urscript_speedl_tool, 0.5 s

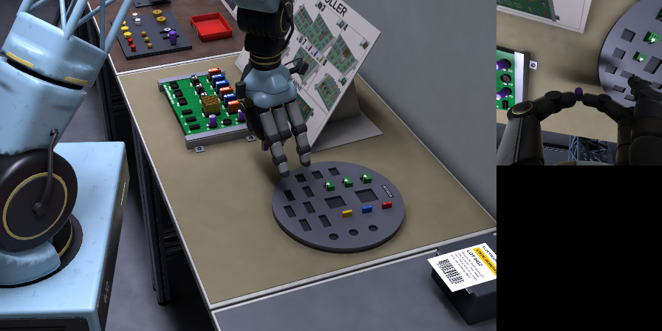R 34 837 1150, 1 100 -2, 54 -2 -84, 8, tips 0 -17 158, 30 95 177, 0 14 160, -30 108 170. Camera 919, 0 62 79, 100 0 0

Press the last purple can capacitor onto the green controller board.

speedl(in_tool([0.002, -0.222, 0.006, 0.01, -0.02, 0.87]), a=5)
rq_move(255)
set_thumb([0.000, 0.000, 0.000])
set_index([0.000, 0.000, 0.000])
set_middle([0.000, 0.000, 0.000])
set_ring([0.000, 0.000, 0.000])
